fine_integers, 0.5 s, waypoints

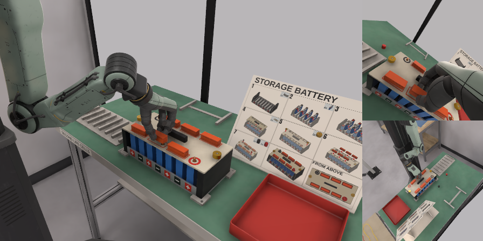R 279 -209 999, 0 -1 -100, 100 -9 0, 15, tips 19 39 148, 32 73 150, 8 74 149, -13 51 68. Base. Camera -206 -645 1414, 71 51 -49, 59 -81 2
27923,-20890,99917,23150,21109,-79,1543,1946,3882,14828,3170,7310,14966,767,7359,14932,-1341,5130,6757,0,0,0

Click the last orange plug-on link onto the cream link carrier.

27965,-20890,98151,23140,21112,-71,45,2439,7577,13215,2799,5386,14197,681,5598,14070,-1336,5047,6806,10,3,1
